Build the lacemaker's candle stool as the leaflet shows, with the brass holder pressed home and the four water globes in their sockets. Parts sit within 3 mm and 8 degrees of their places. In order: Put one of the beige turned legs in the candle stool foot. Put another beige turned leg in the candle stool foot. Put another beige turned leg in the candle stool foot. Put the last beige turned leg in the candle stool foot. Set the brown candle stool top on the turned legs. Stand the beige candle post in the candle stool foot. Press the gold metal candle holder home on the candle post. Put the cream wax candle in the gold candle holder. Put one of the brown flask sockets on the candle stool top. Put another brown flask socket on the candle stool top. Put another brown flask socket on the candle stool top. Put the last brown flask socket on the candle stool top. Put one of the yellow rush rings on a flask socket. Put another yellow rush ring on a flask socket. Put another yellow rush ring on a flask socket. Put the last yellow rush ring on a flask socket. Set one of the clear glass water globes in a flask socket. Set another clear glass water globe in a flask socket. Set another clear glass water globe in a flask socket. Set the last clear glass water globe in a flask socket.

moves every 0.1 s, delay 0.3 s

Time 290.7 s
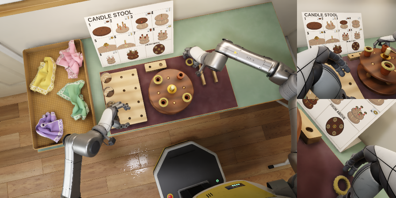C580 R559765352499600502445498583054t513516634i526586635m507586635r489543571e652693296 L476725270561579507511500401055t513485634i526414635m507414636r489457571e431709160

R501501500
R501502500
R501503499
R501502499
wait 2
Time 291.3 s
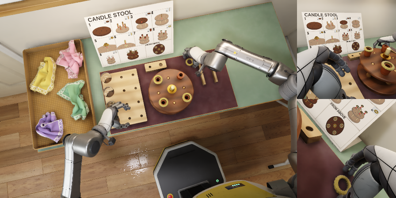C580 R559766352499600502445498583054t513516634i526586635m507586635r489543571e651694296 L476725270561579507511500401055t513485634i526414635m507414636r489457571e431709160

Rt501504500i500496500m500497500
Rt501505500i500495500m500495500
Ri500495500m500495500
R501501500t501505500i500495500m500495500
Rt501505500i500495500m500495500
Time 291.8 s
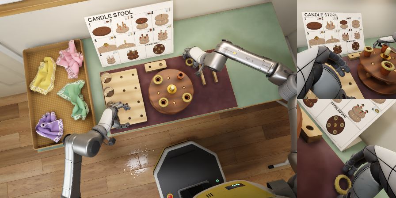C580 R559766352499600502445498583053t513516634i526585635m507585635r489543571e651694296 L476725270561579507511500401055t513485634i526414635m507414636r489457571e431709160

Ri500495500m500495500
Rt501506500i500495500m500495500
Rt501506500i500495500m500495500
Rt501507500i500495500m500495500
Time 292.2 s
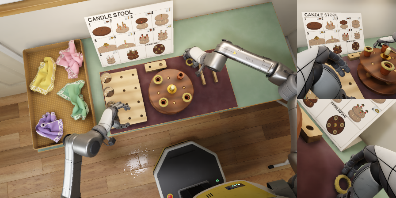C580 R559766352499600501445498583043t513519635i526578635m507578635r489543571e651694296 L476725270561579507511500401055t513485634i526414635m507414636r489457571e431709160

Rt501503499i500495500m500500499
Rt501507498i500499499m500498499
Rt501512498i499497499m500497499r500500497
Rt501512498
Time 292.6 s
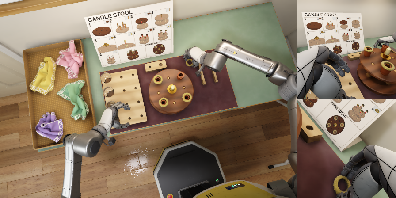C580 R559766352499600501445498583036t513520635i526572636m507573636r489543571e651694296 L476725270561579507511500401055t513485634i526414635m507414636r489457571e431709160

Rt501511499r500500497
Rt501510499r500500497
R501499499t501510499r500500497
R501496499t501510499m500496499r500500497
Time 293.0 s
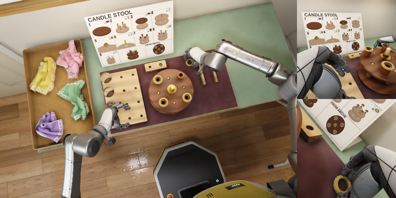C580 R559767352499600502445498583035t514521634i525572636m507573635r489543569e651694296 L476725270561579507511500401055t513485634i526414635m507414636r489457571e431709160

R501492500
R502489499t500508499r500501498
R504488498t500508499i500495499
R507488497t500508499r500501499
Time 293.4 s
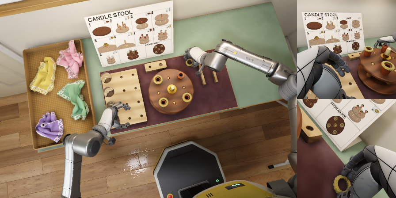C580 R559766352499600502445498583034t514522634i526572636m507573635r489543565e651694296 L476725270561579507511500401055t513485634i526414635m507414636r489457571e431709160

R513489495t500509499r500501499
R519492493t500509499e518499496
R523496492t500509498
R524499492t500508498
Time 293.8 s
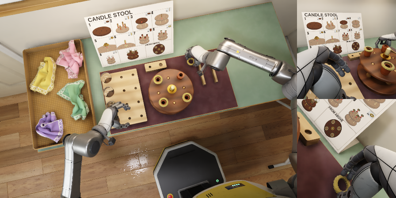C580 R561761351499600502445498583034t514522635i526572636m507572635r489545563e653691296 L476725270561579507511500401055t513485634i526414635m507414636r489457571e431709160

R519500493t500508499
R513503494t500508499
R507504497t500508499
R503503499t500509499
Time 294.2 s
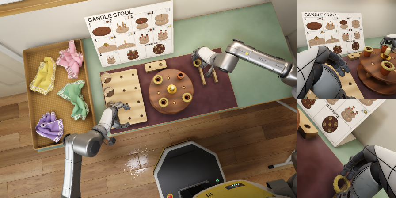C580 R570760349499600502445497583033t514522634i526572636m507572635r489545563e662690294 L476725270561579507511500401055t513485634i526414635m507414636r489457571e431709160

R501502499t500509499
Rt500509498
Rt500509498m500497499
Rt500508498
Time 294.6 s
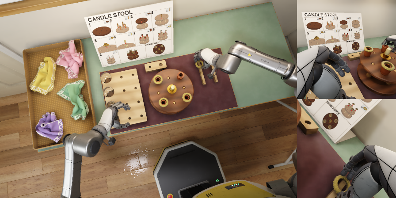C580 R572761348499600502445498583033t514522635i526572636m507572635r489545563e665690293 L476725270561579507511500401055t513485634i526414635m507414636r489457571e431709160

Rt500508499
Rt500504499i499498499m500499499
R501500499t500501500i500501500m500500501
Rt500499500m500501500
hold
Rt500499500i500501500m500501500
Rt500499500m500502500
Rt499495500i500506500m500506501
Rt499493500i500511500m500512500r500499504
Rt499493500i499512500m500512500r500499506
Rt500497500i499507500m500507500r500499506
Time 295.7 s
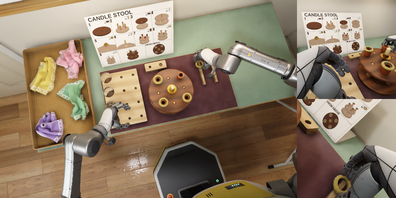C580 R572761348499600502445498583037t514520634i526574636m507574635r489545563e665690293 L476725270561579507511500401055t513485634i526414635m507414636r489457571e431709160

Rr500499504
Rt500502500
Rr500500502
R501498500r500500501
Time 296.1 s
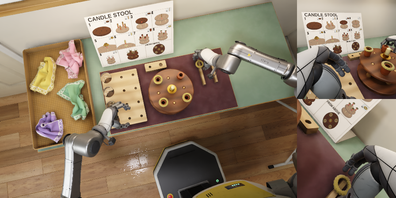C580 R572762348499600502445498583057t512513634i526586636m507587635r489544568e665690293 L476725270561579507511500401055t513485634i526414635m507414636r489457571e431709160

hold
R501498499
R501498499
R501497499
R501496498500497500500
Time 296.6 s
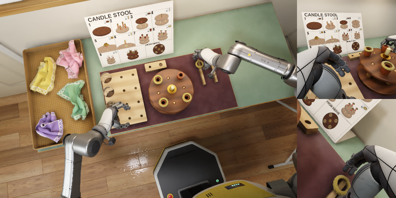C580 R572761348499600502445498583056t513515634i525587636m507587635r489543571e665690293 L476725270561579507511500401055t513485634i526414635m507414636r489457571e431709160

R501494498500494500500
R501492498500491500500
R501491498499488500500
R501493498499488500500
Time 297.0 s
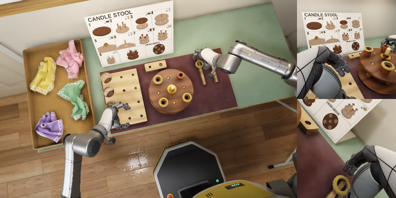C580 R572760348499600502444498583055t513515634i525587636m507587635r489543571e665690293 L476725270561579507511500401055t513485634i526414635m507414636r489457571e431709160

R502495498499491500500
R502497498500494500500
hold
hold
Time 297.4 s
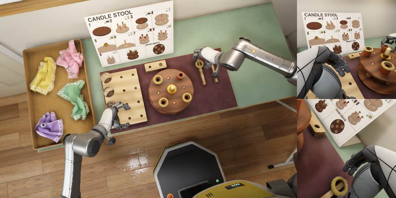C580 R572757347499600501432499573055t513515634i525587636m507587635r489543571e667688293 L476725270561579507511500401055t513485634i526414635m507414636r489457571e431709160

hold
Rt500499500i500501500m500499500
Rt499494501i498508501m499488495
Rt498485501i495517501m498469477
Rt497480499i494519499m499464457
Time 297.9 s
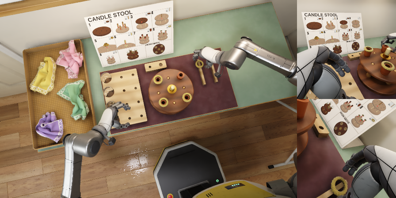C580 R572757347499600501428499569055t513515634i525587636m507587635r489543571e667689293 L476725270561579507511500401055t513485634i526414635m507414636r489457571e431709160

Rt497482498i493515497m501477455
Rm501492476
Rm501498492
Rm500500496
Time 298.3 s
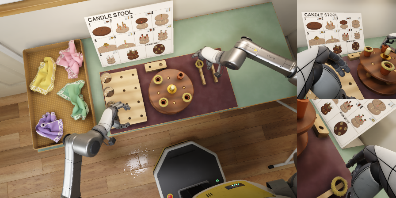C580 R572757347499600501428499569065t510497635i520606636m506550599r489543571e667689293 L476725270561579507511500401055t513485634i526414635m507414636r489457571e431709160

Rm500501496
hold
hold
hold
